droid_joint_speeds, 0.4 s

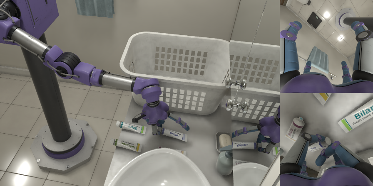R joints 58 7 33 34 -97 -68, 815 -341 857, 18 0 -98, -3 100 0, 23, tips 0 -20 176, -26 0 113, -1 23 181, -140 0 161. L joints 24 138 127 -70 103 -98, 329 363 1307, 0 0 -100, 0 -100 0, 195, tips 0 110 179, 110 0 179, 0 -110 179, -110 0 179. Camera 931 -1228 1968, -17 70 -70, 97 23 0

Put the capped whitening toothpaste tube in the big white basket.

[-0.11, 0.04, 0.63, 0.31, -0.56, 0.30, 0.95, 0.000, -0.019, 0.015, 0.000, 0.000, 0.000, 0.007, 0.019, 0.008, 0.000, 0.000, 0.000, 0.00, 0.00, 0.00, 0.00, 0.00, 0.00, 0.00, 0.000, 0.000, 0.000, 0.000, 0.000, 0.000, 0.000, 0.000, 0.000, 0.000, 0.000, 0.000]
